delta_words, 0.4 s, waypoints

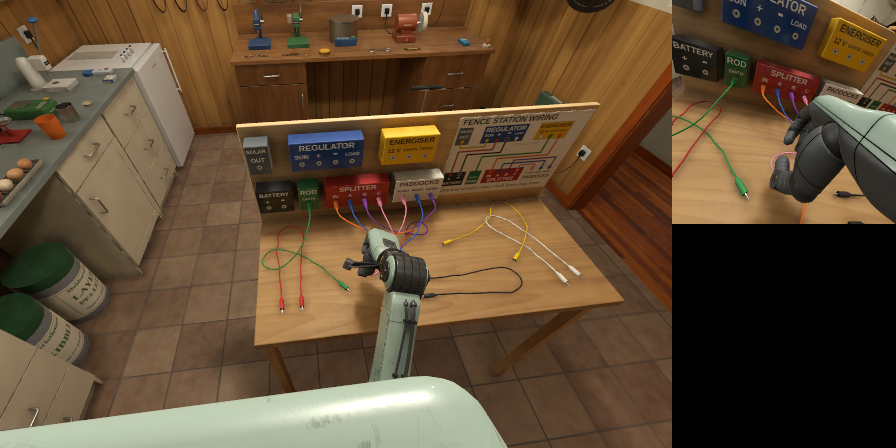R 73 670 472, -28 94 20, 22 -14 97, 11, tips 22 35 129, 23 78 131, 8 53 90, -13 49 80. Base. Head 83 48. Camera 792, 0 74 67, 100 0 0

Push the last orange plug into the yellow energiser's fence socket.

R right 32 down 28 near 43 tipnear 4 ccw 25 tipleft 1 close 1t500500500i500500500m499500499r500500500 B500500500
